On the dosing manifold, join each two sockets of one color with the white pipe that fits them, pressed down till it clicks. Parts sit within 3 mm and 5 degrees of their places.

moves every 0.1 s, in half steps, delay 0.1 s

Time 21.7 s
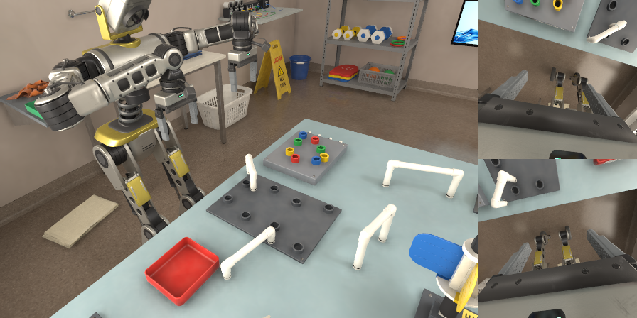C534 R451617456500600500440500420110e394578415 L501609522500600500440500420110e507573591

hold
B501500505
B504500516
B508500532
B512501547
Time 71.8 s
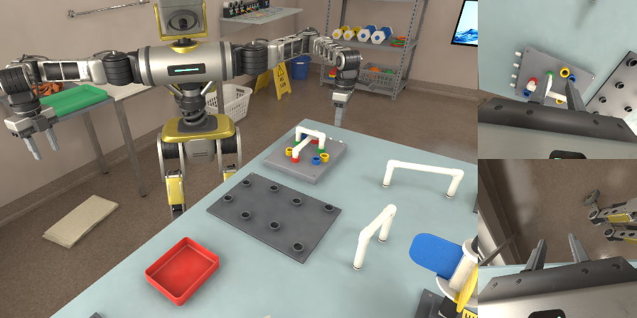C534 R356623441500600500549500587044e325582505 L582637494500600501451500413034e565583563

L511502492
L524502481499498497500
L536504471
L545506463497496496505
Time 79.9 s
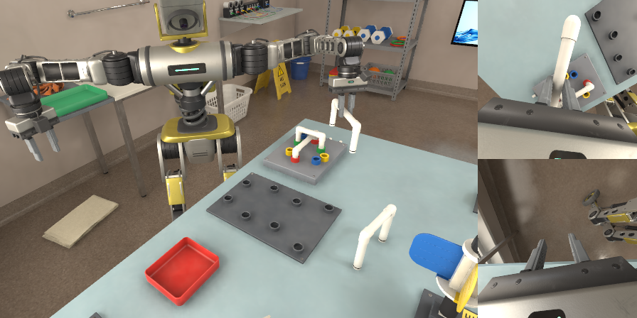C534 R358623439500600500547500588044e325581502 L584626485502598482400500491019e566586563

L497498489500504500500 B500500509
R504500497500498500500 L496500486500504500500 B500500510
R504500497 L495500484500504500500 B500500511
R502500496 L496500482500504500500 B500500512
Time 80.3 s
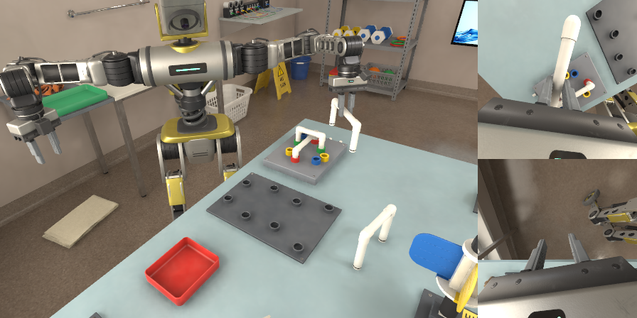C534 R361623435500600500543500590044e326581496 L584626486502598482400500491019e566585564

R502500496 L495500479500504500500 B500500513
R502500496 L493500478500504500500 B500500514
R504500497500498500500 L493498478500504500500 B500500515
R504500497 L492498476500506500500 B500500516
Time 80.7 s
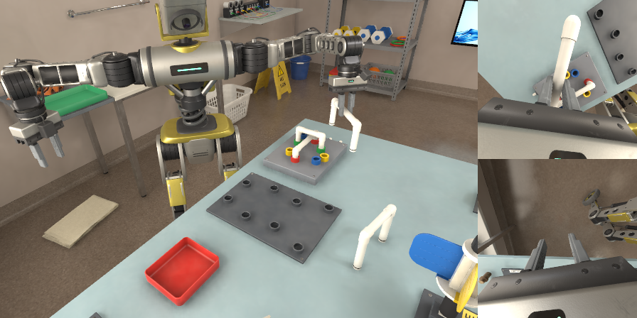C534 R366623430500600500539500592044e327581490 L584626487502598482401500489019e568584566

R504500497 L492500473500506500500 B500500517
R502500496 L493500471500506500500e517504480 B500500518
L493500471500506500500e518506478 B500500518
R503500499 L492500469500508500500 B500500519
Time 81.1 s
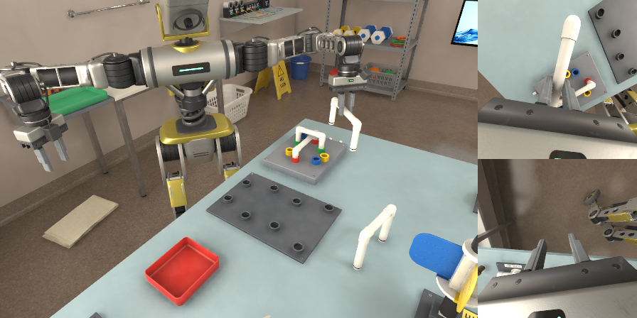C534 R371623425500600500533500594044e329582482 L585626488502598482401500489019e569585567

R504500497500498500500 L491498466500508500500 B500500520
L491498466500508500500 B500500521
R501500498 L491500466500508500500 B500500521
R503500499 L490500463497508501500 B500500522
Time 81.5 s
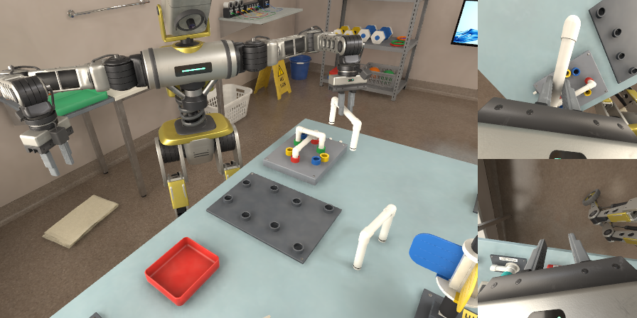C534 R378623419500600500526500596044e332582473 L585626488502598483401500489019e571584568

R503500499 L489500460498508499500 B500500523
R503500499 L489500460500508500500 B500500523
R501500498 L489498460500508500500 B500500523
L489498460500510500500 B500500523
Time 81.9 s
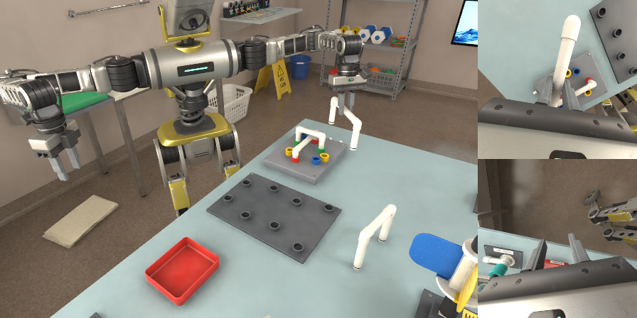C534 R386623414499600500519500598044e336582464 L585626489502598482401500488019e572583569

L488500458500510500500 B500500524
R503500499500498500500 L488500458500508500500 B500500524
L488498458498508499500 B500500524
L488498458498510499500 B500500524
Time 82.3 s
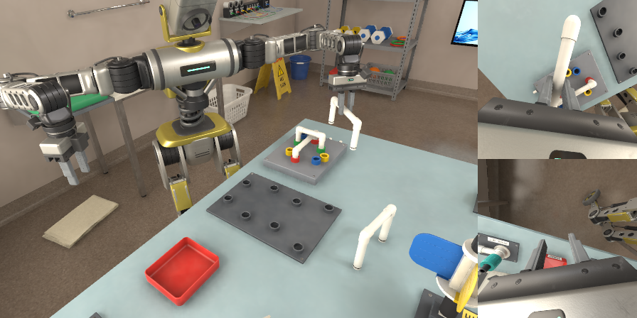C534 R395623409499600500511500599044e341582455 L585626489502598482401500487019e574582570

L488500458500510500500 B500500525
L489500456500510500500 B500500525
L489500456500510500500 B500500524
L488500455500510500500 B500500524
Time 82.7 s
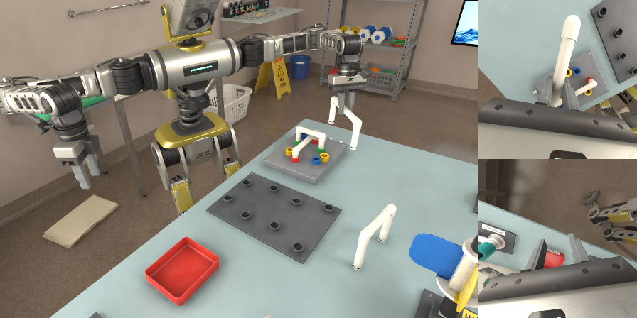C534 R403623405499600500504500600044e346582446 L585626490502598482401500488019e575582570

L488500458500510500500 B500500524
L488498458500510500500 B500500524
L488498458500510500500 B500500523
R497500501 L489500456500508500500e513494462 B500500523
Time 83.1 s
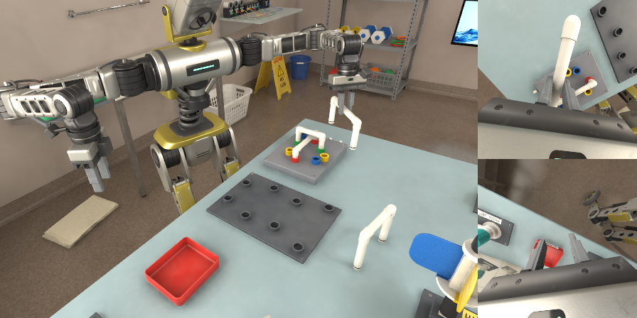C534 R412623402499600500496500600044e352582439 L585626490502598482401500488019e575582570

L488500458498508499500e513494462 B500500523
L490498459498510499500e511494463 B500500522
L489500460499510502500 B500500521
R498500499500502500500 L489498460500508500500 B500500521
